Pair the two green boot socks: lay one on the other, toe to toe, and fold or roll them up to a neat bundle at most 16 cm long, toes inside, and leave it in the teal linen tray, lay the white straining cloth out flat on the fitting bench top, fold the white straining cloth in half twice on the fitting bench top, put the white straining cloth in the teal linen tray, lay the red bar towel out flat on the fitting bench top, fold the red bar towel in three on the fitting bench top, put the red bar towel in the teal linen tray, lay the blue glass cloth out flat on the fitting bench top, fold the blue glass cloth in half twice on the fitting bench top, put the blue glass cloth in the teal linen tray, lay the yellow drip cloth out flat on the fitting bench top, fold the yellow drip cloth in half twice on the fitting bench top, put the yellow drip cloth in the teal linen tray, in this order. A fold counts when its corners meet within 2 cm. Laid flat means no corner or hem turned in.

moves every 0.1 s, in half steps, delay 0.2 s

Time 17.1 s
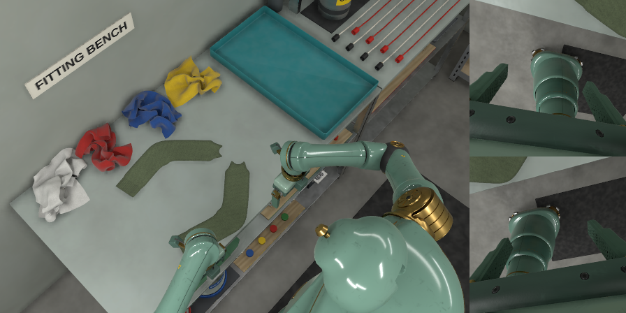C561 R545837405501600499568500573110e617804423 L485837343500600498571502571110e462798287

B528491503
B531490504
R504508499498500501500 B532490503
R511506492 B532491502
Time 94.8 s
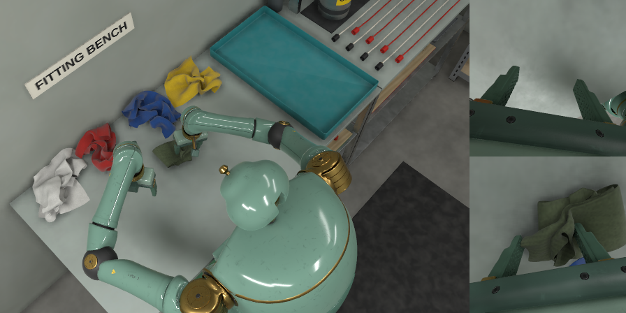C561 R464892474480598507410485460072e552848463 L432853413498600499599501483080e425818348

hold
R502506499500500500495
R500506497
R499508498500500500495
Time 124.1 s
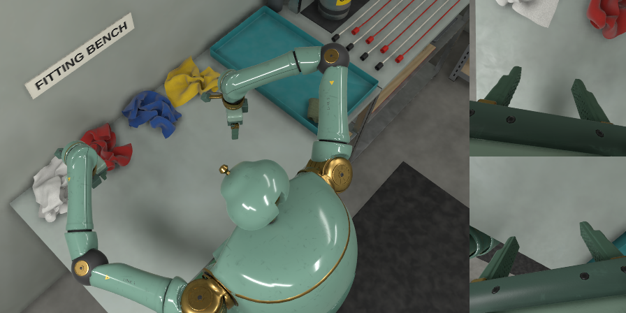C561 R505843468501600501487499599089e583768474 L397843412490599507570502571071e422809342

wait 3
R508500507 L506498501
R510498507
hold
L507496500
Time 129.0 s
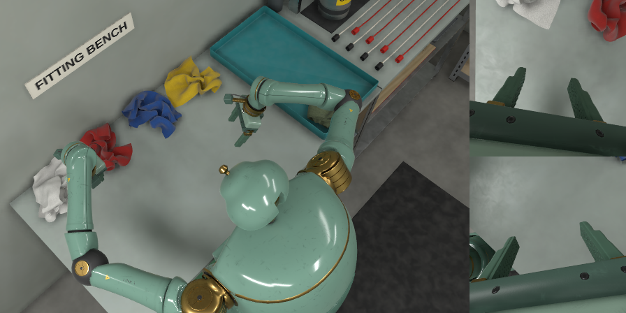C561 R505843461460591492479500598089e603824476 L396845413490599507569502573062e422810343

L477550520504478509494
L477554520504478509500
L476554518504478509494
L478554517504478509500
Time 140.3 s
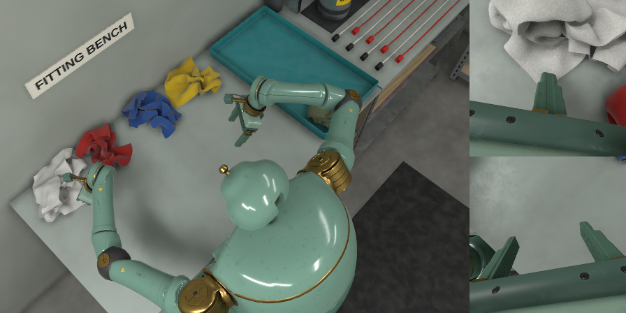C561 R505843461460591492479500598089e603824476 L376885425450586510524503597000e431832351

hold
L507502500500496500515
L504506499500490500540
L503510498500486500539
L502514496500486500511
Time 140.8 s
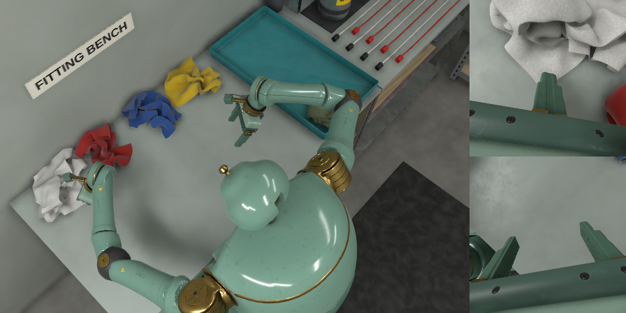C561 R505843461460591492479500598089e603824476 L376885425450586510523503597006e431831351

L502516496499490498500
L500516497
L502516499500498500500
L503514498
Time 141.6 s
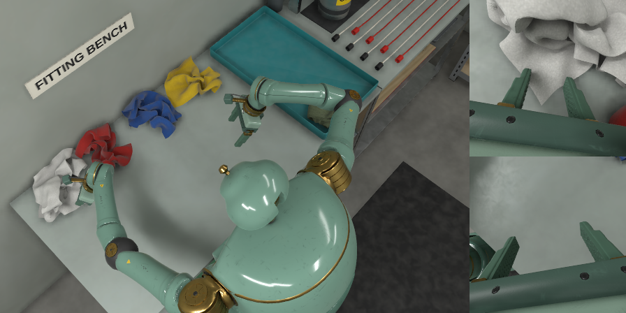C561 R505843461460591492479500598089e603824476 L373891426449586505513503599048e435832358

hold
hold
L510500493
L510502493
L511502494
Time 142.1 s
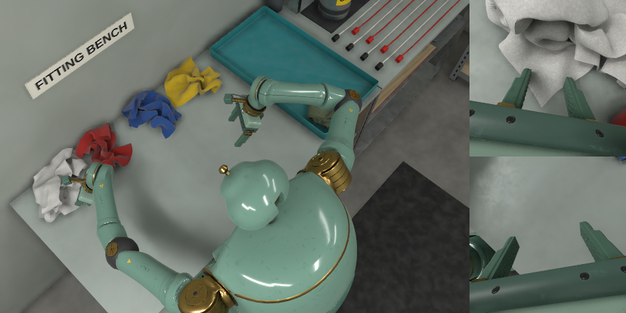C561 R505843461460591492479500598089e603824476 L372892426449586505513503599048e436832358

L510502493
L510502493
hold
hold
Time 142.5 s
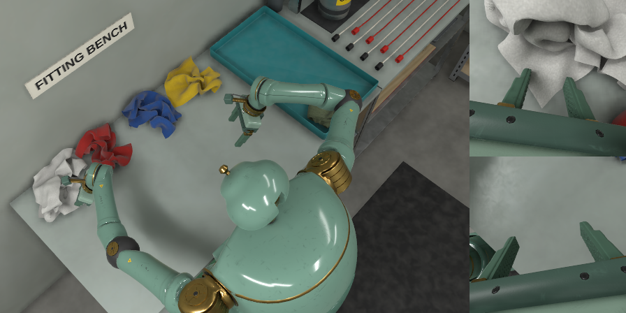C561 R506843461460591492479499598089e603824476 L372892426449586505513503599048e436832359

hold
L517502490499500496500
L522504489497502492500
L526506485497502490500
L532508483496504485500
R508508504 L537510480497504482500
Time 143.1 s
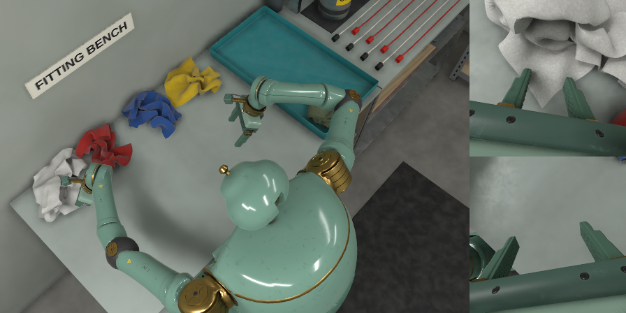C561 R505843461460591492479500598089e603824476 L372892426450587505514503599048e436832359

L539514478496504481500
L540514480494504479500
L542516479494504479500
L542516479494504479500
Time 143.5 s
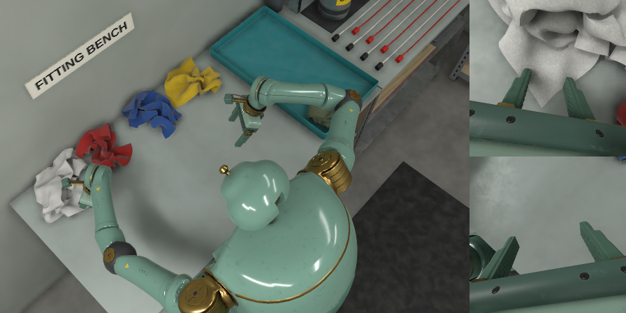C561 R506843461460591492479500598089e603824476 L377893423459591505517502599048e434833355

L542516479494504479500
L542516479494504479500
L543514478494504479500
L543514480494504479500
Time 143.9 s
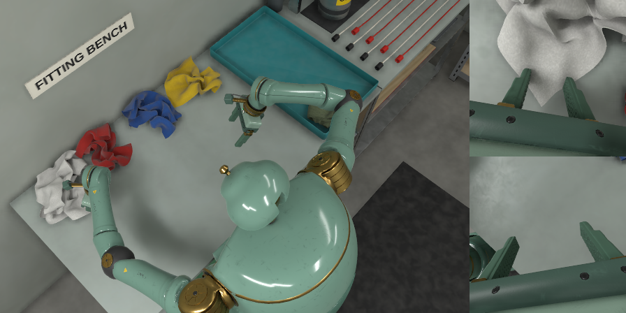C561 R506843461460591492479500598089e603824476 L384893421472596504520502598048e433834352

L541512482494504479500
L538510481494502482500
L537508482495502484500
L531508484496502485500
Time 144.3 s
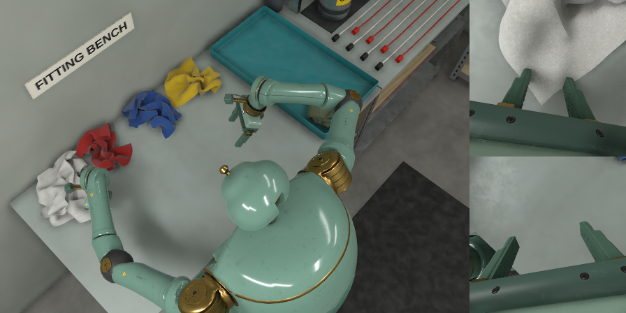C561 R506843461460591492479500598089e603824476 L390893418484599502524501597048e432835350

L523506488497502490500
L517506492
hold
hold
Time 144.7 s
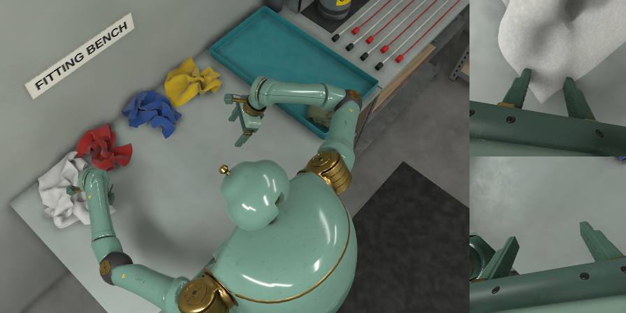C561 R506843461460591492479500598089e603824476 L395893415493600500525501597048e432836349

hold
hold
hold
hold
hold
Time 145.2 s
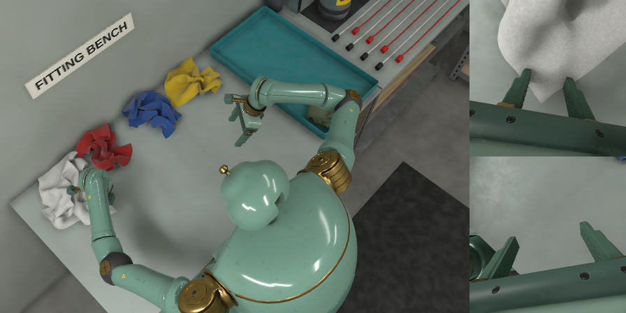C561 R506843461460591492479499598089e603824476 L395893415494600500526501597048e432836349

hold
hold
hold
L509504496499500498495
hold
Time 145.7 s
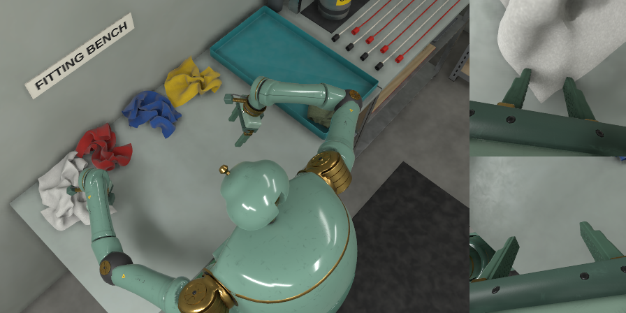C561 R506843461460591492479500598089e603824476 L395893415494600500526501597048e432836349

hold
L509506496
L509506496500500500495
hold
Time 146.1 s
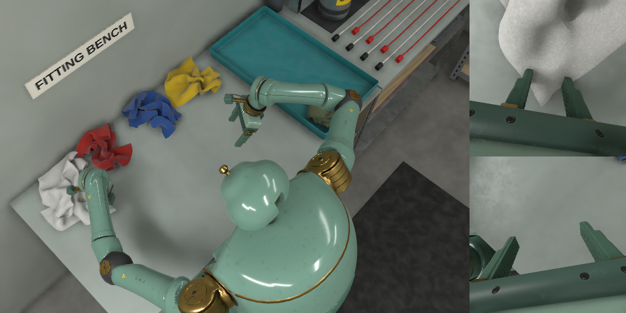C561 R506843461460591492479500598089e603824476 L395893415494600500526502597043e432836349

L509504496
hold
L509506496499500498496
hold
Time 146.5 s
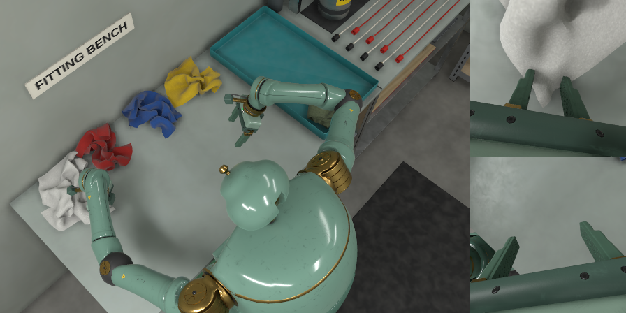C561 R506843461460591492479500598089e603824476 L395893415494600500526501597038e432836349

hold
L508504497
L509504496500500500495
hold
hold
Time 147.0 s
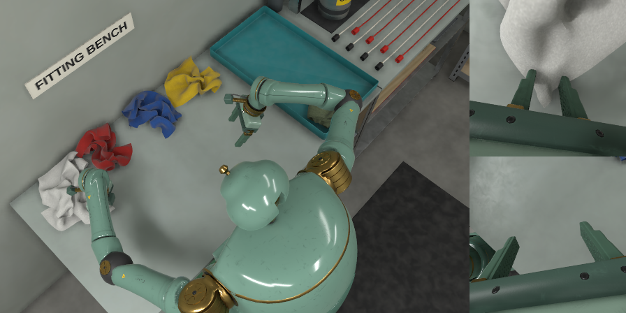C561 R506843461460591492479500598089e603824476 L395893415495600500526502597034e432836349

L508506497
L508506497499498498496
hold
L508504494
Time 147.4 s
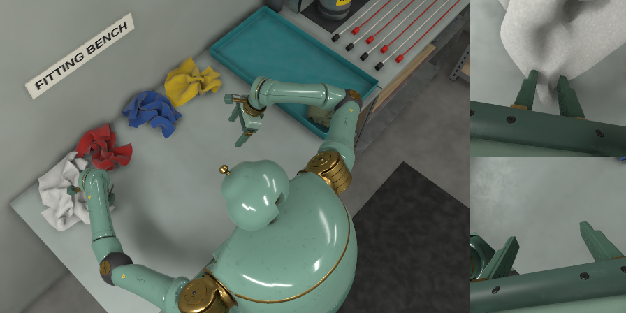C561 R506843461460591492479499598089e603824476 L395893415494600500526501597026e432836349

hold
L508504497500500500496
hold
L508506497
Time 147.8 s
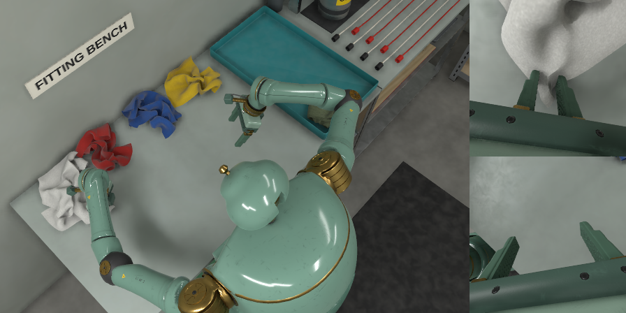C561 R506843461460591492479500598089e603824476 L395893415495600500525501597022e432836349

hold
L509504496500500500495
hold
hold
L508506497
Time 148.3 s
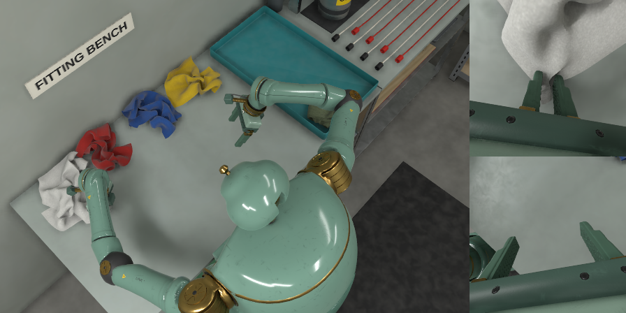C561 R506843461460591492479499598089e603824476 L395893415495600500525501597017e432836349

L508506497497500500495
hold
L509504496500500500500
hold
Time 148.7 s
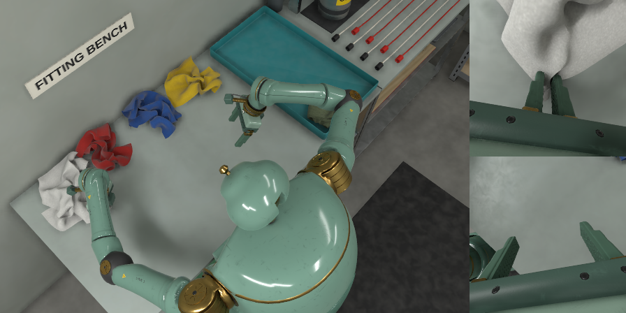C561 R506843461460591492479499598089e603824476 L395893415494600500525502597012e432836349

L508504494500500500497
hold
L508506497499500498497
hold
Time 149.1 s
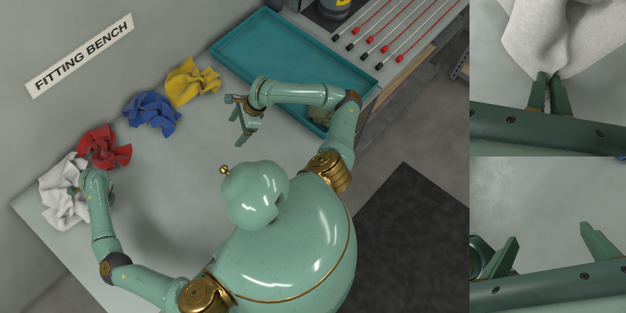C561 R506843461460591492479500598089e603824476 L395893415494600500526501597009e432836349

hold
L508504497
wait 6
L508506494
hold
hold
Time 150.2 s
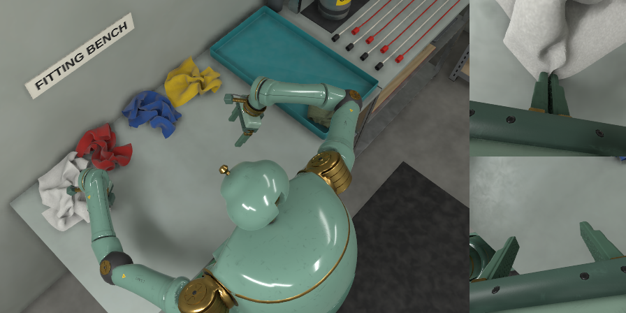C561 R506843461460591492479500598089e603824476 L395893415495600500526501597003e432836349

L508504497
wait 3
L508506494
hold
hold
L508504497
hold
hold
L508506494
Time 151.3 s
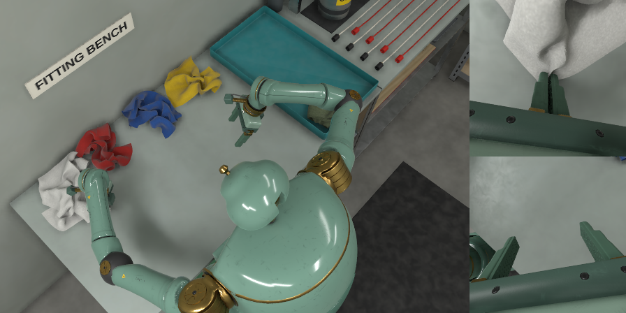C561 R506843461460591492479500598089e603824476 L395893415495600500526501597003e432836349

hold
hold
L506504495
hold
hold
hold
L509506496
hold
hold
L506504495
hold
hold
hold
hold
L509506496
hold
hold
hold
L506504495
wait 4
L509506496
hold
hold
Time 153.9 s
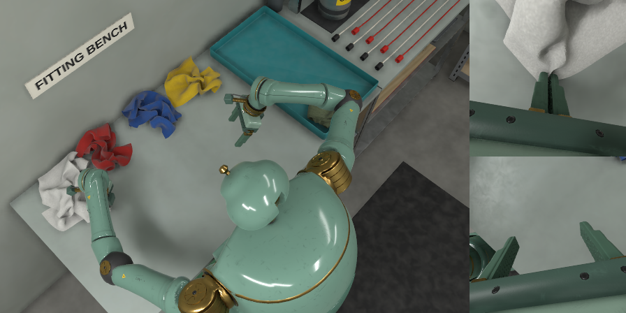C561 R506843461460591492479500598089e603824476 L395893415495600500526501597003e432836349

hold
L506504495
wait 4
R514508505 L512494493498502501500
R519510506498500504500 L518482491500504503500
R525508506498498507500 L523466490500506503495
R532508506496498508500 L526452488500508503500
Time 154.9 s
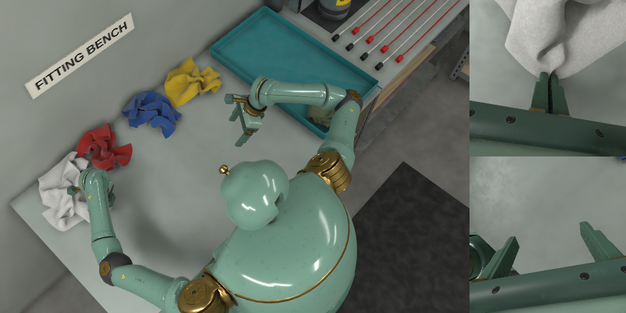C561 R506843461460591492479499598089e604823476 L396893415494600500527502596002e432836348

R536510508493498508500 L530444490500510503500
R536512508493498508500 L531442492500510503500
R536514508494498509500 L531440494500512503500
R536514508496496508500 L531438494500512503500
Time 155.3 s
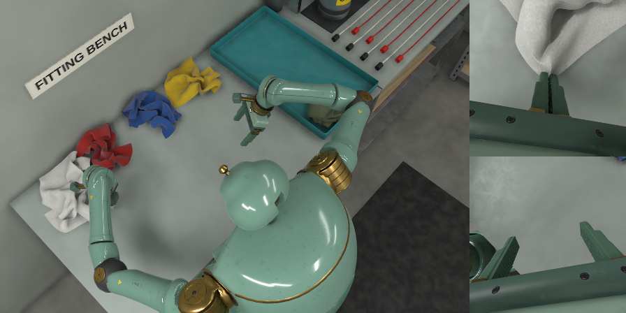C561 R511843461456589490477499597089e611821473 L401883413492600501533502595002e429834344

R536514511495498506500 L532438493502514503500
R533514510495498506500e468520514 L532442493504516505500
R532512509495498506500 L532440493503518508500
R530508507493498508500e466526515 L534440495503518508500
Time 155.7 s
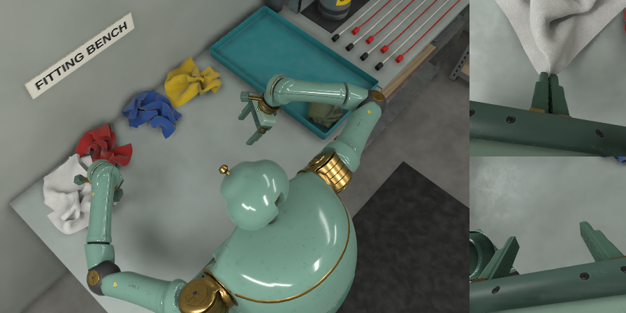C561 R514843463452587488473499596089e620816470 L406870411489599504542501591002e426830341

R528504507493496510500 L539442496503518508500
R530504507496496511500e472526516 L545442494503518508500
R529504506496496511500 L544442499505518506500
R525500504497494512500 L540440503505518506500
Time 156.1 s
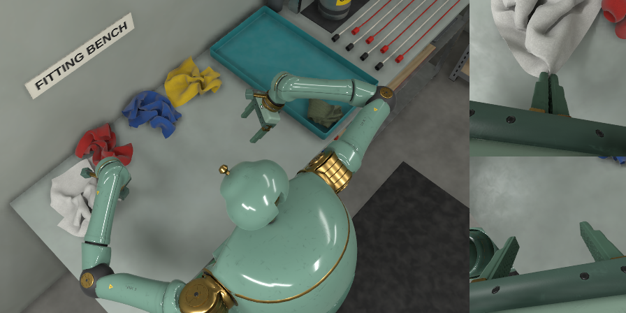C561 R517843464450585486471499596089e625809468 L413859409483598509554501584002e423824338

R526498505498492514500 L538440504506518508500
R526498505499492516500 L538440504506518508500
R526498505499492516500 L535438506506518508500
R526496505501490514500 L533438510505520506500e497498482
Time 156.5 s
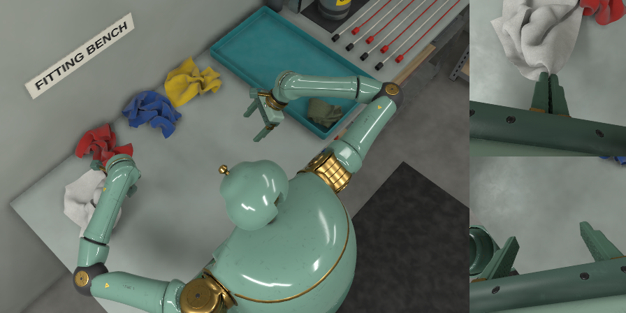C561 R519843465448584484468499595089e628801465 L420846409479596516564501577002e421817337

R526494505502490516500 L532440516508520507500
R525494504504488515500 L532440519509522506500
R526496501504486515500 L530440520511522504500
R524498499504484515500 L530440523512522506500
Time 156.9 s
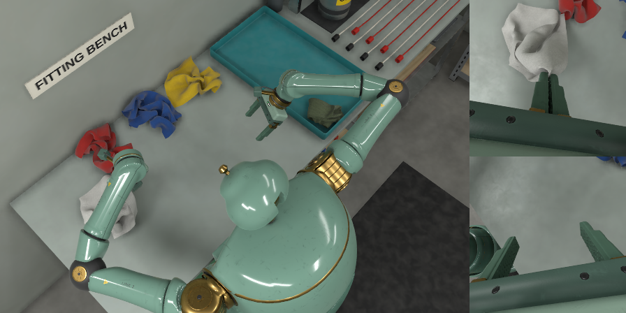C561 R521843466446582482467499594089e630795463 L425834411476594524575502567002e421810339

R525502494505480514500 L530440520512522506500e496518485
R527506490505478514500e480552523 L532440519512522506500
R532512489504478509500e482542523 L532440516511522504500
R534518489505478506500 L533438518511522504500
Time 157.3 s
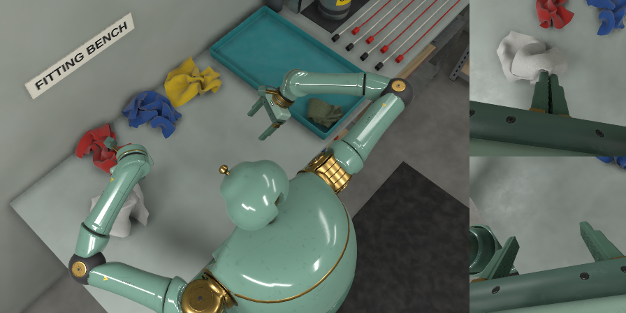C561 R523843466444580479464500593089e631791461 L430821415477591536584500554002e421805342

R532518486503478508500 L533436518512520506500
R532518486503478508500 L533434518512520506500
R532518486505476506500 L533434518511522504500e497518492
R532516486505476506500 L532436519511522504500
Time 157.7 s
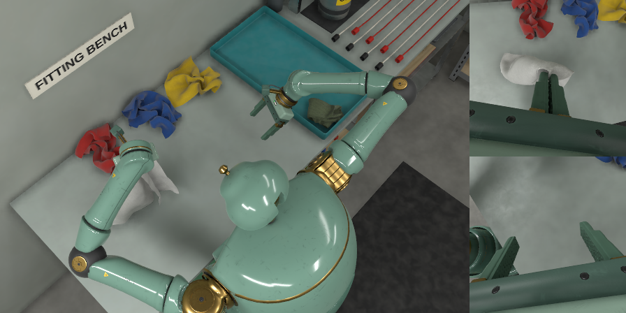C561 R525844467442578478465501594089e632787459 L435808418479586546592501540002e422800345

R530518487 L526442521509520506500
R527516490504480505500 L523446520509518506500
R526516488505480506500 L520460517508514504500
L515470514507510502500
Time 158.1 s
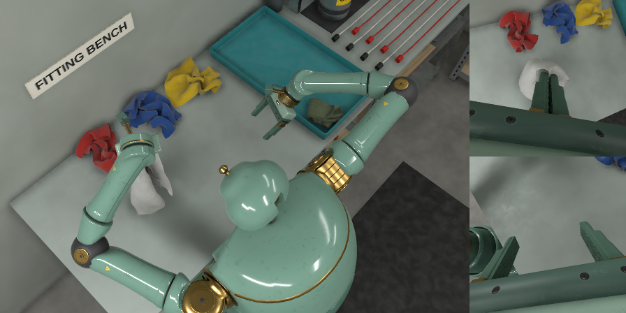C561 R526845468440576476463500593089e633786458 L440795422484582555597502526002e425795349

R522514486 L510484507
hold
L507498502
L507498502500502500500
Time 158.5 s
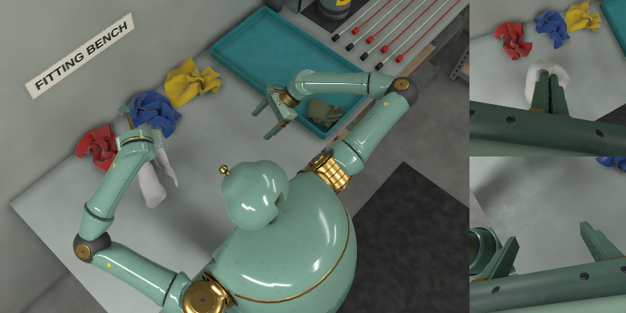C561 R527845467439575475462500593089e633786458 L442790424486580559598503520002e426794352

hold
hold
hold
hold
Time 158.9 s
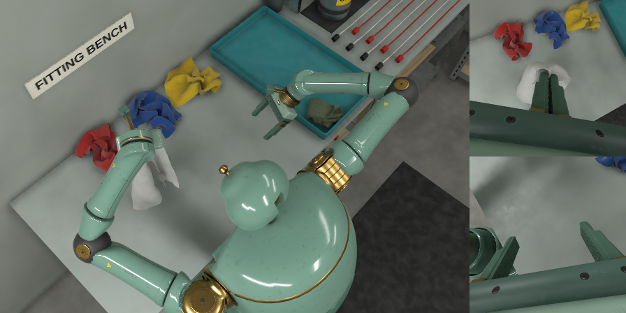C561 R527845468439575475463500593089e633786458 L442790424486579559598503520002e426794352

R522514486507480502500
R519512486 L508498504
R518510484 L509498506
hold
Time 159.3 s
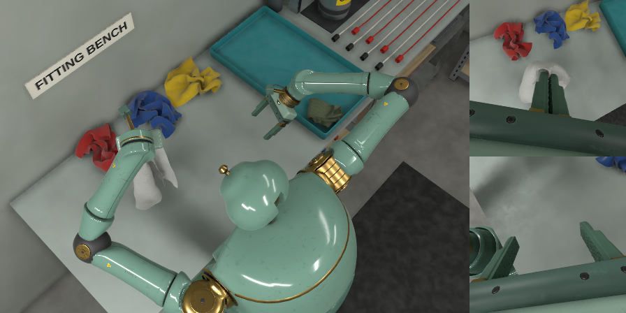C561 R526845467439575475462500593089e633786458 L442790424486580559598503520002e426794352

hold
hold
hold
hold
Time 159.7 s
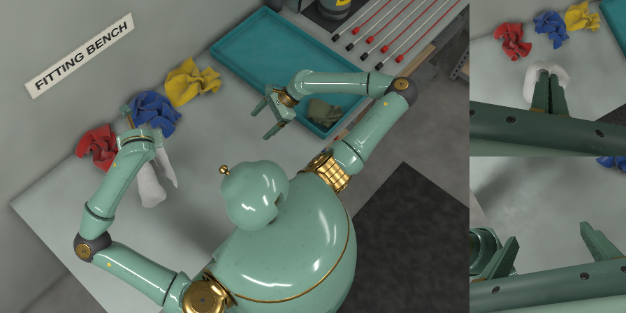C561 R526844467439576475463500593089e633786458 L442790424486580559598503520002e426794352

hold
hold
hold
hold
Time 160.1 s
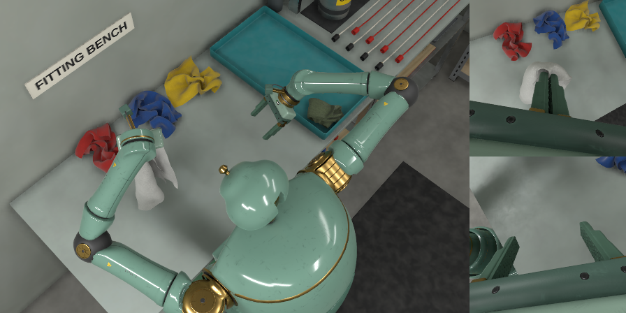C561 R526844467439576475463500593089e633786458 L442790424486580559598503520002e426794352

hold
hold
hold
hold
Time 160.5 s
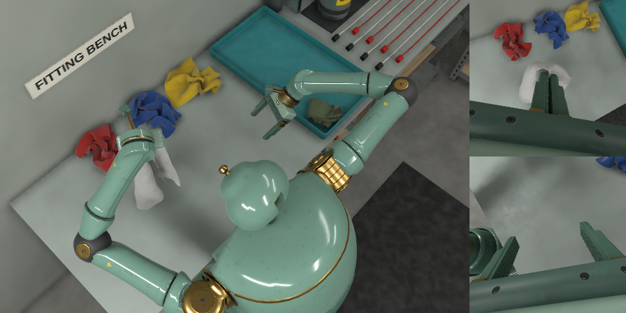C561 R526844467439576475463500593089e633786458 L442790424486580559598503520002e426794352

hold
hold
hold
hold
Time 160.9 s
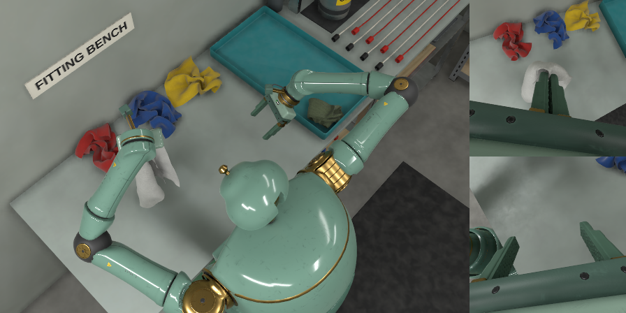C561 R526844467439576475463500593089e633786458 L442790424486580559598503520002e426794352

hold
hold
hold
hold
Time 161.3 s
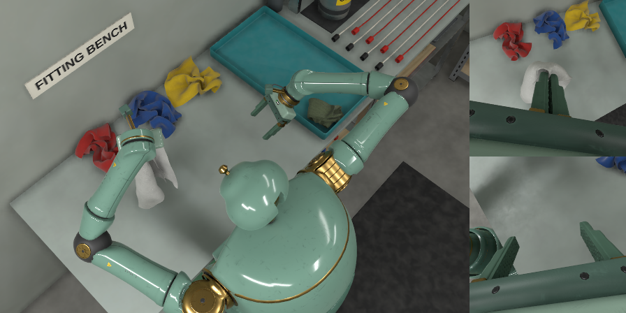C561 R526844467439576475463500593089e633786458 L442790424486580559598503520002e426794352

hold
hold
hold
hold
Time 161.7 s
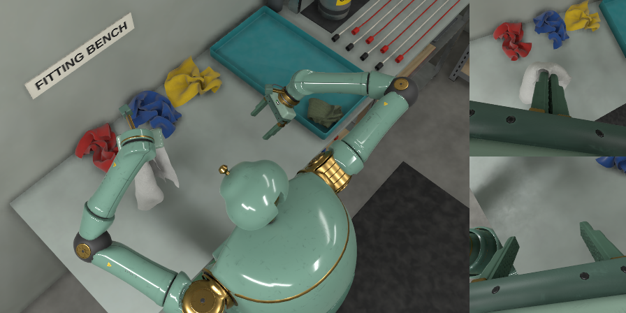C561 R526844467439576475463500593089e633786458 L442790424486580559598503520002e426794352

hold
hold
hold
hold
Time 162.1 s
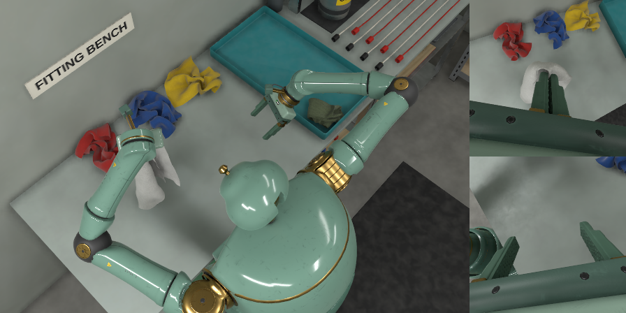C561 R526844467439576475463500593089e633786458 L442790424486580559598503520002e426794352

hold
hold
hold
hold
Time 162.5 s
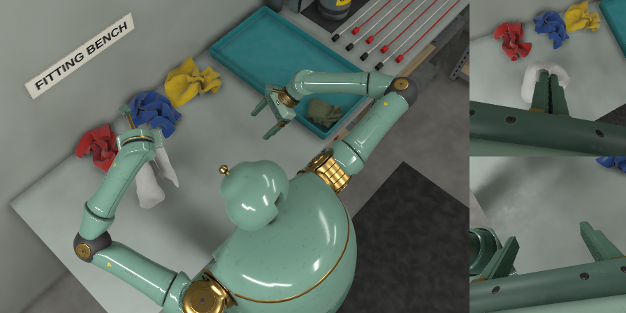C561 R526844467439576475463500593089e633786458 L442790424486580559598503520002e426794352

hold
hold
hold
hold
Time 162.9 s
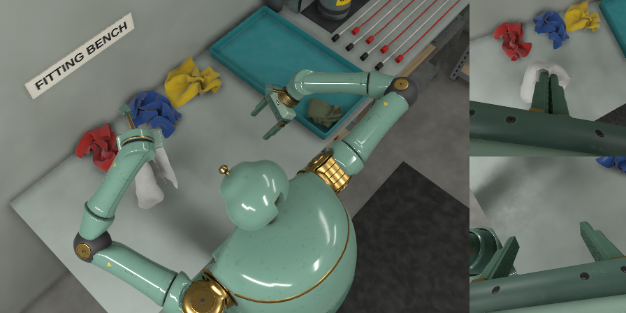C561 R526844467439576475463500593089e633786458 L442790424486580559598503520002e426794352

hold
hold
hold
hold
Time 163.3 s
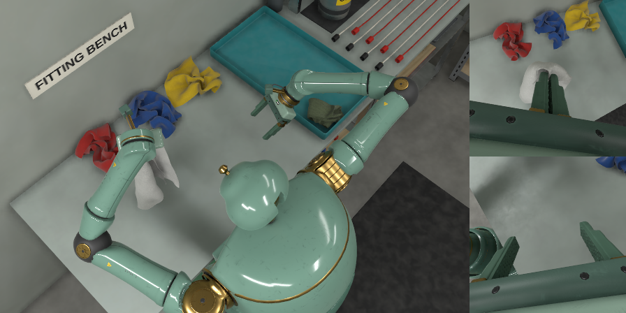C561 R526844467439576475463500593089e633786458 L442790424486580559598503520002e426794352

hold
hold
hold
hold
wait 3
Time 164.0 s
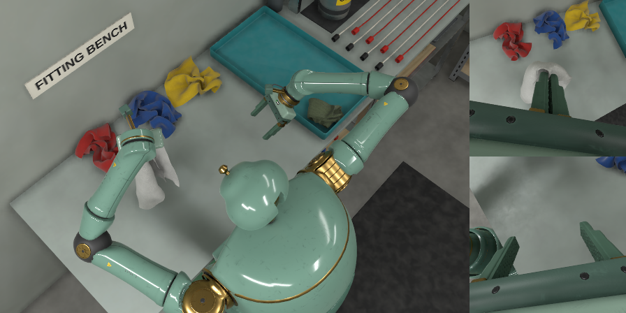C561 R526844467439576475463500593089e633786458 L442790424486580559598503520002e426794352

hold
hold
hold
R515512484508480507503 L505496504500496500500
R506510481507482510493 L505496506500490500500
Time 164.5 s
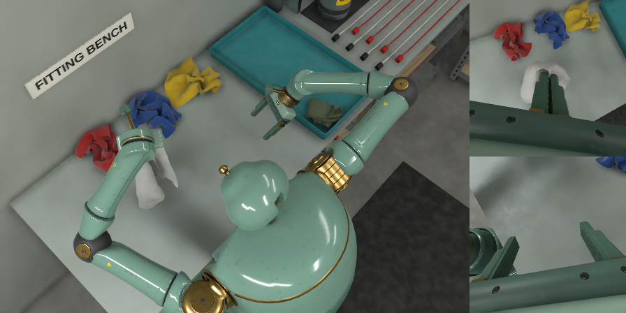C561 R526844467439576475463500593089e633786458 L442790424486580559598503520002e426794352

R495504476510482513500 L507496510500484500500e487526480
R485496474512482519494 L507496512500480500500
R481496472514482522500 L505494514500478500500
R477498470511486524494 L504494512502474499500
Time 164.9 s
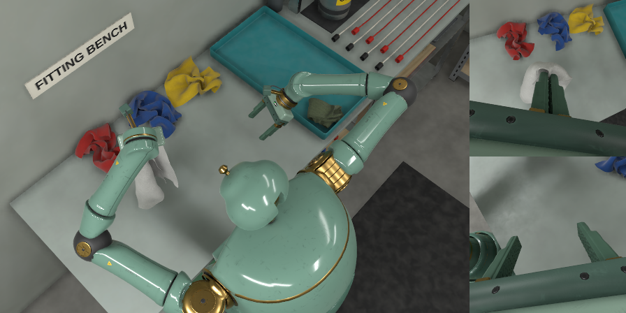C561 R522844466436573476464500593082e632788459 L442789425482579558596503527002e427792353

R474498472509490526500 L504494512502472499500
R478496477509492526494 L507494512500474500500
R476494478506498528500 L508494514500474500500
R473490480502502529494 L508492514500474500500
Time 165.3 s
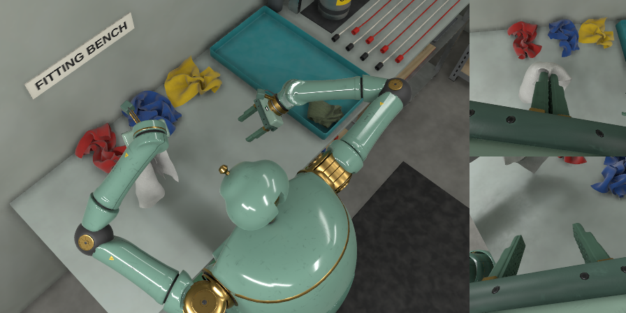C561 R512842462427565480470496595070e630793463 L442789427471579554589503545002e429785354

R472488483496506528500 L507494512500474500500
R472488489490510527495e445652524 L508494514500474500500e489508486
R473494490489512526500e435666517 L508494514502472499500
R474498495492510523494e424672509 L508494514502472499500
